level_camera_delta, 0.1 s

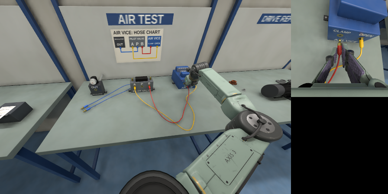R 340 433 663, 13 82 56, 96 -25 14, 13. Base. Head 11 40. Camera 512, 0 64 77, 100 0 0

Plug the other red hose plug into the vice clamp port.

R498500513500500500488 B500500500 E501500
